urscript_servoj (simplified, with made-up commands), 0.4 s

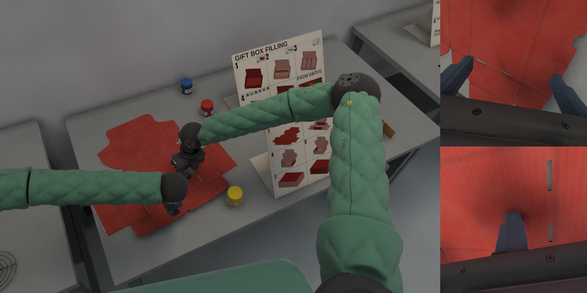R joints 88 39 -122 99 -88 49 -139, 728 -160 15, -5 20 -98, 27 -94 -21, 0. L joints 80 20 -109 115 47 -85 28, 630 -61 84, 43 10 -90, -87 -22 -44, 110. Torso joints 777. Base. Camera 66 -16 1076, 56 -23 -80, -34 -94 4
right: servoj([1.5401, 0.6802, -2.1278, 1.7353, -1.5278, 0.8549, -2.4298])
right: rq_move(255)
left: servoj([1.3932, 0.3489, -1.9080, 2.0135, 0.8139, -1.4921, 0.4950])
left: rq_move(0)
set_torso([0.777])
set_base([0.000, 0.000, 0.0000])

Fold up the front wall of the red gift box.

right: servoj([1.5171, 0.6701, -2.1368, 1.7190, -1.5345, 0.8430, -2.4326])
left: servoj([1.3890, 0.3076, -1.9606, 2.0565, 0.7028, -1.5680, 0.5864])
set_base([0.000, 0.000, -0.0001])
